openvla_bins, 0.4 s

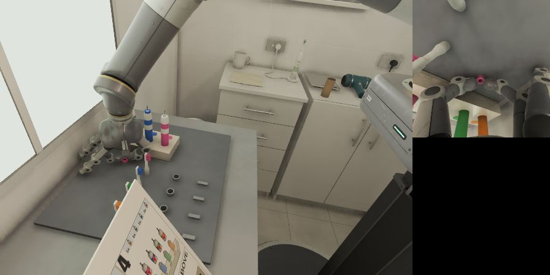R -256 67 731, -20 68 71, -93 9 -35, 10, tips 0 -19 158, 30 116 165, 0 14 160, -30 117 164. Base. Camera 523, 10 -81 -58

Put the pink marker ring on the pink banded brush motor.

136 85 99 128 126 127 0 128 128 128 128 126 130 128 128 128 128 121 133 128 128 128
